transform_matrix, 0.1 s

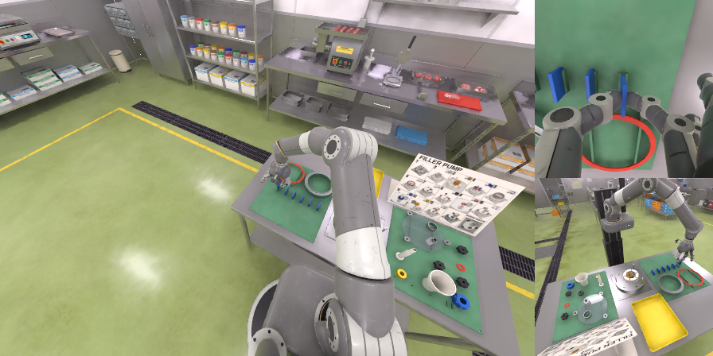R 581 373 67, 0 0 -100, 9 100 0, 1, tips 0 -13 176, 30 98 176, 0 11 178, -30 97 176. Base. Camera 8 188 910, 55 25 -80, 41 -91 0
matrix: -0.996 0.093 0.004 0.581 0.093 0.996 0.004 0.373 -0.003 0.005 -1.000 0.067; gripper: 0.001; thumb: 0.000 -0.013 0.176; index: 0.030 0.098 0.176; middle: 0.000 0.011 0.178; ring: -0.030 0.097 0.176
base: 0.000 0.000 0.000

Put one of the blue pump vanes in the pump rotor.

matrix: -0.996 0.093 0.002 0.581 0.093 0.996 0.003 0.373 -0.002 0.003 -1.000 0.071; gripper: 0.000; thumb: 0.000 -0.004 0.172; index: 0.030 0.098 0.175; middle: 0.000 -0.003 0.171
